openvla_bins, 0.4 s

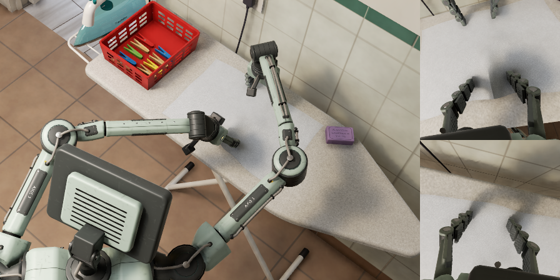R 162 -143 1891, 7 39 92, 77 57 -30, 81. L 40 -17 1799, 30 8 95, 78 56 -29, 80. Camera 2397, 7 -54 -84

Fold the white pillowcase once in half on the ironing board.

128 129 128 129 127 128 155 128 128 128 127 128 128 152
